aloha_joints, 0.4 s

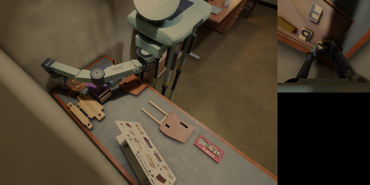R joints 15 94 88 53 88 94 170, 729 -448 48, 0 0 -100, 85 53 0, 33. Torso joints 598. Base. Camera 805 473 1004, -38 -37 -85, -67 74 -2
[0.267, 1.645, 1.531, 0.918, 1.531, 1.648, 2.969, 0.28, 0.598, 0.000, 0.000, 0.000]

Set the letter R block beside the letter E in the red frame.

[0.278, 1.686, 1.515, 0.892, 1.512, 1.687, 2.981, 0.19, 0.598, 0.000, 0.000, 0.000]
